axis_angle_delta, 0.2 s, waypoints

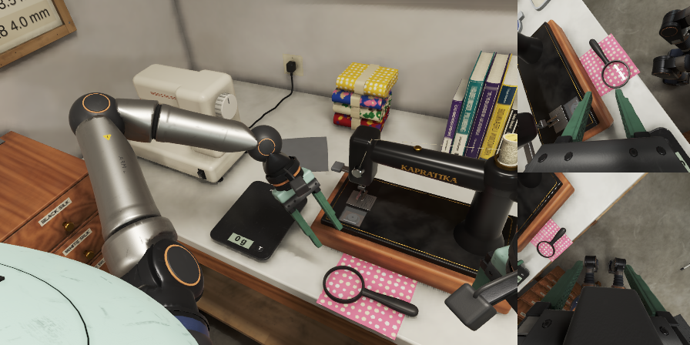R 409 37 1030, 0 0 -100, 0 -100 0, 80. L 339 381 855, 37 -37 -85, -91 -31 -27, 44. Camera 178 -86 1468, 8 75 -66, 97 -22 -14

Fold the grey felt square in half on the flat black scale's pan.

right position: 0.0 0.0 0.0
left position: -1.2 12.6 1.0; rotation: 0.52 0.00 -0.85 35.0
